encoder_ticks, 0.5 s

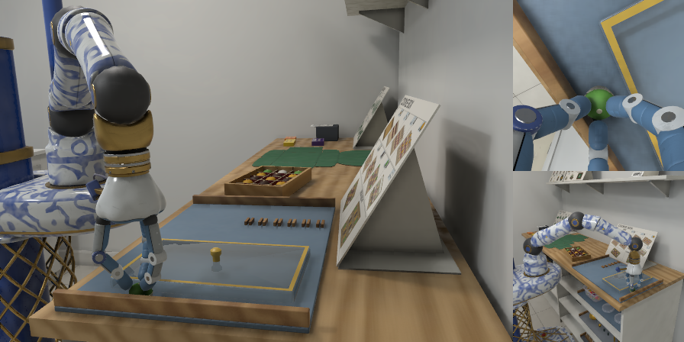R joints 52 55 2 61 -1 63 -82, 442 -468 46, 1 0 -100, 85 53 0, 17, tips 0 -16 147, 14 8 146, -14 8 146. Torso joints 505. Base. Camera 729 -1019 307, -20 96 -19, 98 19 -4
2635,2674,2066,2745,2034,2769,1117,17,0,-16,147,14,8,146,-14,8,146,505,0,0,2048

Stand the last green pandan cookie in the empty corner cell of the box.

2637,2675,2066,2749,2034,2765,1115,17,0,-17,147,14,9,146,-14,8,146,505,0,0,2048
